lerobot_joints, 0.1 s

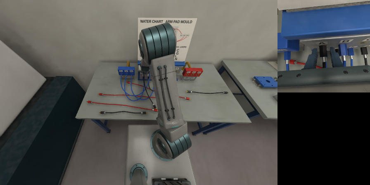R joints -27 32 -18 113 19 2 -3, 643 98 950, 57 -1 -82, -3 -100 0, 31. Torso joints 538. Base. Head 0 55. Camera -4 150 1538, 57 0 -82, 0 -100 0
{"j1.pos": -26.9, "j2.pos": 32.4, "j3.pos": -18.2, "j4.pos": 112.6, "j5.pos": 19.2, "j6.pos": 2.5, "j7.pos": -3.0, "grip.pos": 28, "t1.pos": 537.6, "forward.pos": 0.0, "left.pos": 0.0, "turn_left.pos": 0.0, "pan.pos": -0.1, "tilt.pos": 55.1}

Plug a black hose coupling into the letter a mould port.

{"j1.pos": -27.5, "j2.pos": 32.4, "j3.pos": -18.8, "j4.pos": 112.3, "j5.pos": 19.3, "j6.pos": 3.0, "j7.pos": -2.8, "grip.pos": 31, "t1.pos": 537.6, "forward.pos": -0.2, "left.pos": 0.0, "turn_left.pos": 0.0, "pan.pos": -0.1, "tilt.pos": 55.0}
